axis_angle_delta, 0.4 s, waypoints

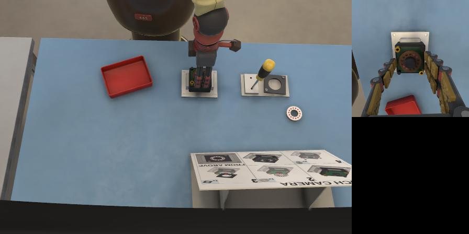R 421 227 79, 0 0 -100, 99 15 0, 61. Base. Camera 934 202 1029, -35 -3 -94, -13 99 1

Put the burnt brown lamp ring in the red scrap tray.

position: 0.0 0.0 0.0; gripper: 4.2
base: 0.0 0.0 0.0
